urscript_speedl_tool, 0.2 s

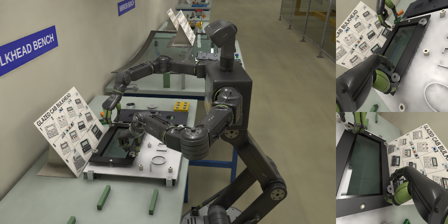R -291 737 1445, 0 100 0, -60 0 -80, 43, tips 15 18 125, 24 76 125, 6 76 125, -10 40 66, -22 39 59. L -172 754 1178, 0 100 0, 73 0 -68, 43, tips 15 -18 124, 23 -76 125, 6 -76 125, -9 -40 66, -21 -39 59. Base. Camera 846, -1 43 90, 100 1 0

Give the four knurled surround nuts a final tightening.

speedl(in_tool([0.050, -0.026, -0.017, -0.03, -0.01, -0.57]), a=5) # right
rq_move(139) # right
set_thumb([0.000, 0.000, 0.000]) # right
set_index([0.000, 0.000, 0.000]) # right
set_middle([0.000, 0.000, 0.000]) # right
set_ring([0.000, 0.000, 0.000]) # right
set_little([0.000, 0.000, 0.000]) # right
speedl(in_tool([0.000, 0.005, -0.004, 0.01, -0.04, -0.42]), a=5) # left
rq_move(139) # left
set_thumb([0.000, 0.000, 0.000]) # left
set_index([0.000, 0.000, 0.000]) # left
set_middle([0.000, 0.000, 0.000]) # left
set_ring([0.000, 0.000, 0.000]) # left
set_little([0.000, 0.000, 0.000]) # left
set_base([0.000, 0.000, 0.00])
